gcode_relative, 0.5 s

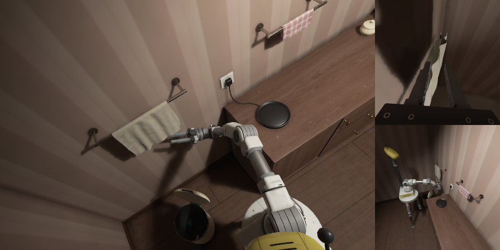R 644 186 945, 19 89 42, -98 21 0, 28. Camera -9 171 1973, 55 -8 -83, -48 -85 -23

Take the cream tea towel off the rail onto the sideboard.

G91 G1 X6.0 Y36.4 Z14.1
